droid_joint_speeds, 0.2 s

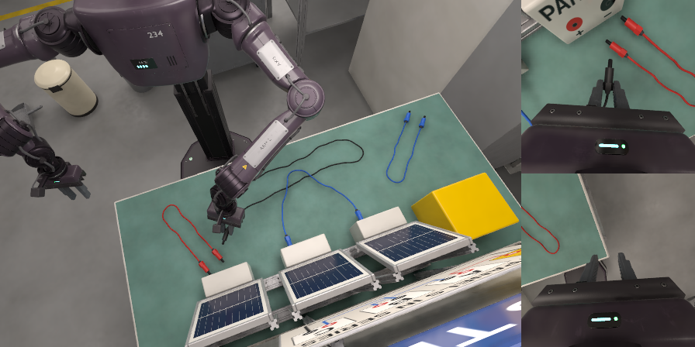R joints 68 83 -76 125 -74 -17 130, 411 -329 203, 26 -1 -97, -1 -100 1, 36. L joints 70 37 -97 90 -51 -25 112, 542 118 72, 32 -13 -94, -37 -93 0, 18. Torso joints 881. Base. Camera 772 270 1092, -38 -2 -92, 9 99 -6

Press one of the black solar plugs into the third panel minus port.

[0.00, 0.00, 0.00, 0.00, 0.00, 0.00, 0.00, 0.67, -0.13, -0.54, 0.26, -0.54, -0.37, -0.37, 1.02, 1.00, 0.000, 0.000, 0.000, 0.00]
